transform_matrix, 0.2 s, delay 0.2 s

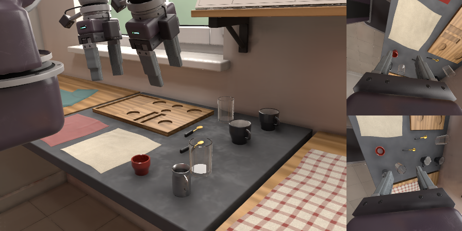R 389 -94 1039, 37 11 -92, 91 15 38, 62. L 364 84 1016, 0 -13 -99, 97 25 -3, 62. Base. Camera -29 -538 1161, 66 67 -34, 71 -71 -4
right matrix: -0.174 0.914 0.367 0.389 0.984 0.145 0.105 -0.094 0.043 0.380 -0.924 1.039; gripper: 0.062
left matrix: -0.251 0.968 0.001 0.364 0.960 0.249 -0.131 0.084 -0.127 -0.032 -0.991 1.016; gripper: 0.062
base: 0.000 0.000 0.000

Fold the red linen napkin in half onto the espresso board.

right matrix: -0.017 0.971 0.240 0.355 0.996 -0.004 0.087 -0.086 0.086 0.240 -0.967 1.025; gripper: 0.056
left matrix: -0.065 0.998 -0.015 0.354 0.988 0.062 -0.144 0.077 -0.143 -0.024 -0.989 1.010; gripper: 0.056
